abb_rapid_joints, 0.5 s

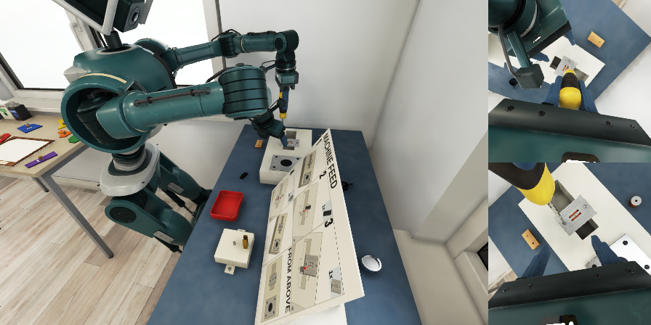R joints 102 18 -121 104 -113 40 -122, 483 22 102, 37 34 -86, 67 -74 0, 80. L joints 95 18 -85 77 93 -97 -123, 520 63 227, 0 0 -100, 4 100 0, 29. Torso joints 377. Base. Camera 316 -705 577, 4 79 -62, 99 -10 -7
T_ROB_R: MoveAbsJ [102.0,17.7,-120.9,103.7,-113.4,40.5,-122.1], vmax, fine, tool0;
T_ROB_R: g_MoveTo 79.8;
T_ROB_L: MoveAbsJ [94.6,18.3,-85.4,76.9,92.9,-97.1,-123.1], vmax, fine, tool0;
T_ROB_L: g_MoveTo 29.0;
Set_torso [376.8];
Set_base [0.0,0.0,0.0];

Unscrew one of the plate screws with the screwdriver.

T_ROB_R: MoveAbsJ [101.9,17.7,-120.9,103.6,-113.5,40.4,-122.1], vmax, fine, tool0;
T_ROB_L: MoveAbsJ [94.4,18.2,-85.0,76.6,92.6,-97.4,-155.2], vmax, fine, tool0;
T_ROB_L: g_MoveTo 0.0;
Set_torso [377.8];
